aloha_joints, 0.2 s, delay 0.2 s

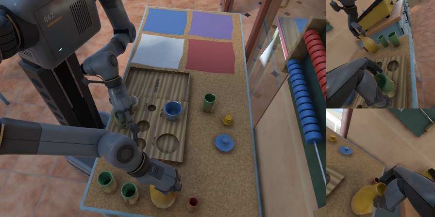R joints 90 77 -116 112 48 -28 69, 611 -239 152, 0 0 -100, 97 24 0, 33, tips 17 21 123, 26 72 125, 6 70 124, -13 42 57. L joints 4 19 -69 126 -14 -83 44, 327 -71 78, -1 -1 -100, -88 48 1, 71, tips 17 -3 124, 28 -91 125, 6 -90 124, -13 -40 66. Torso joints 699. Base. Camera 719 -433 836, -29 51 -81, 87 49 0
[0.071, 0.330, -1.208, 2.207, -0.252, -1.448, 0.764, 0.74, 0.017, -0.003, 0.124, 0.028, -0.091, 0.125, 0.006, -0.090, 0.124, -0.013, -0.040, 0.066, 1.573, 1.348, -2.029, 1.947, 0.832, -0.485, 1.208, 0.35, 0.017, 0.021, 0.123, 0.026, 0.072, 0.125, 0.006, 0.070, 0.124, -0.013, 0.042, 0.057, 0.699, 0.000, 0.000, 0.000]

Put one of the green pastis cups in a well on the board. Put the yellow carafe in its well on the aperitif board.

[0.110, 0.301, -1.192, 2.279, -0.220, -1.558, 0.740, 0.75, 0.017, -0.003, 0.124, 0.028, -0.091, 0.125, 0.006, -0.090, 0.124, -0.013, -0.040, 0.067, 1.574, 1.350, -2.029, 1.949, 0.832, -0.485, 1.207, 0.19, 0.019, 0.042, 0.118, 0.025, 0.060, 0.122, 0.006, 0.060, 0.121, -0.013, 0.041, 0.058, 0.698, 0.000, 0.000, 0.000]
